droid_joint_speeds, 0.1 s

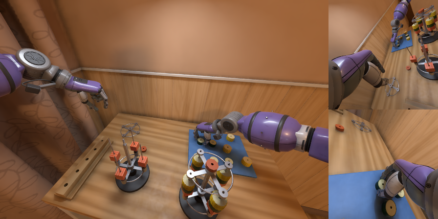R joints 86 49 -96 83 78 -34 4, 550 -197 30, 0 0 -100, 82 57 0, 30, tips 15 24 124, 23 69 125, 6 69 125, -10 40 62. L joints -55 120 64 81 139 -56 -63, 524 261 261, 13 -10 -99, -36 92 -14, 10, tips 15 -29 124, 15 -65 125, 7 -43 74, -10 -40 66. Torso joints 519. Base. Camera 116 0 533, 82 0 -57, 0 -100 0

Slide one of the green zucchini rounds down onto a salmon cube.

[0.00, 0.00, 0.00, 0.00, 0.00, 0.00, 0.00, 0.85, 0.000, 0.011, 0.000, 0.000, 0.000, 0.000, 0.000, 0.000, 0.000, 0.000, 0.000, -0.019, 0.00, 0.00, 0.00, 0.00, 0.00, 0.00, 0.00, 0.90, 0.000, 0.000, 0.000, 0.000, 0.000, 0.000, 0.000, 0.000, 0.000, 0.000, 0.000, 0.000, 0.000, 0.000, 0.000, 0.00]
